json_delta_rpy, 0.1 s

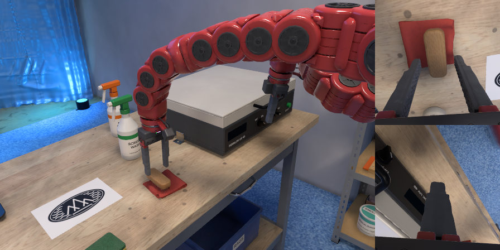R 558 -169 136, 16 0 -99, -76 64 -12, 0. L 703 204 74, 7 -1 -100, 11 99 0, 52. Camera 121 629 553, 65 -62 -44, -71 -70 -5

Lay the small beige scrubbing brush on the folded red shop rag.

{"right": {"position": {"x": 0.0, "y": -0.4, "z": -0.1}}, "left": {"position": {"x": -4.9, "y": 10.7, "z": 14.9}, "rotation": {"roll": -0.3, "pitch": 0.5, "yaw": 0.5}}}
